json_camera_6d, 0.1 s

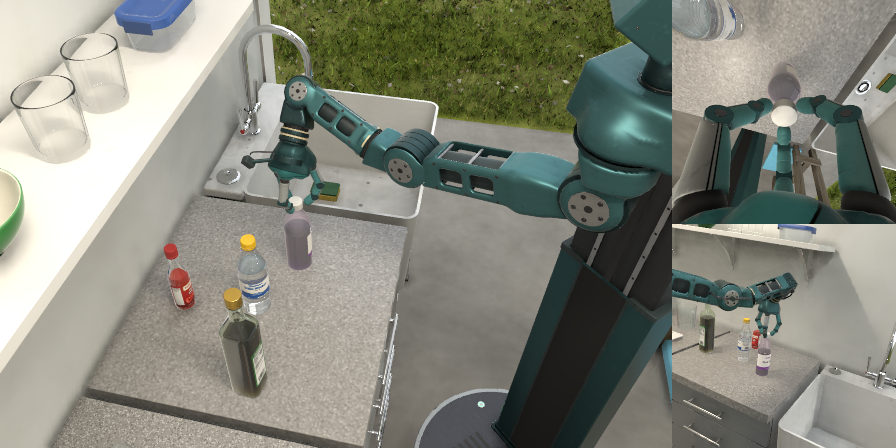R -90 -52 1353, 0 71 71, 37 -66 66, 34, tips 0 -24 152, 22 13 152, -23 13 152. Camera 1120, -1 -71 -71
{"arm": {"position": [-0.090, -0.052, 1.353], "rotation": [-0.929, -0.259, 0.266, 0.371, -0.656, 0.657], "gripper": 0.034, "thumb": [0.000, -0.024, 0.152], "index": [0.022, 0.013, 0.152], "middle": [-0.023, 0.013, 0.152]}}

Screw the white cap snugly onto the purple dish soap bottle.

{"arm": {"position": [-0.089, -0.052, 1.354], "rotation": [-0.928, -0.260, 0.267, 0.372, -0.656, 0.657], "gripper": 0.012, "thumb": [0.000, -0.003, 0.142], "index": [-0.006, -0.003, 0.136], "middle": [0.005, -0.003, 0.136]}}
